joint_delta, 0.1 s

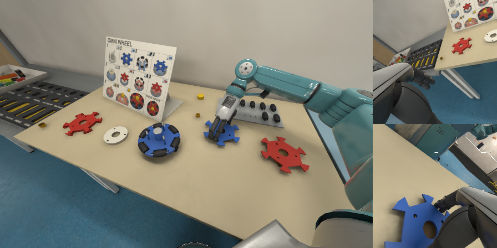R joints 90 64 -73 95 122 -90 -82, 460 -289 21, -1 2 -100, -41 91 3, 96, tips 15 -12 123, 23 104 125, 6 107 126. L joints -60 82 135 120 105 -108 26, 331 437 268, 0 0 -100, -100 0 0, 96, tips 15 12 123, 21 -106 124, 4 -106 125. Torso joints 178. Base. Head -23 44. Camera 202 -31 383, 66 -27 -70, -38 -92 0

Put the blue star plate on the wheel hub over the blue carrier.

R497500500500499502498500t500500500i500502500m501500500 B500500500 E501500
